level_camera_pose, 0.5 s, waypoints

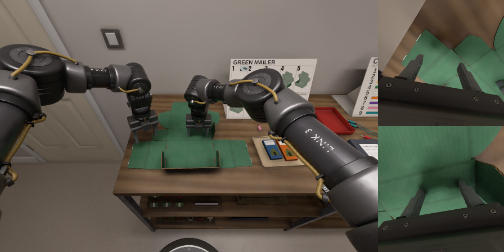R 43 621 499, 0 100 4, 100 0 1, 75. L -191 570 443, -6 100 -7, 86 9 50, 75. Base. Head 0 49. Camera 636, 0 75 66, 100 0 0
R511655375500600504600500501075 L452642361494600493586509550075 B500500500 E500500

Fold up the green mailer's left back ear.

R511659375500600504600500501075 L449646374482598500598518502075 E503500
